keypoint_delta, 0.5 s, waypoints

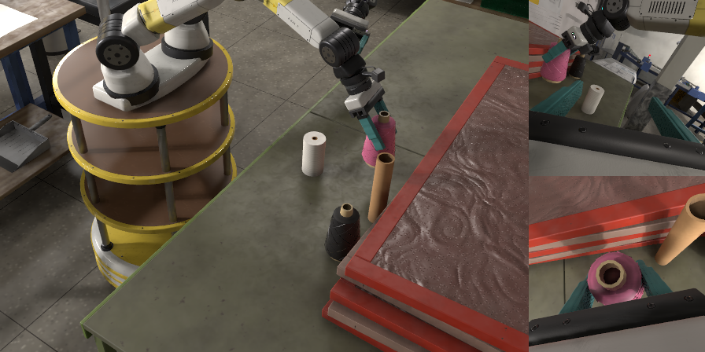R 304 1000 1266, 48 82 -30, -53 -1 -85, 63. L 200 923 1585, -37 7 -92, -91 -23 35, 110. Camera 1158, 0 67 75, 100 0 0

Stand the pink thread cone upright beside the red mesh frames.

R537512508499499500507500506 L500500500500500500500500500
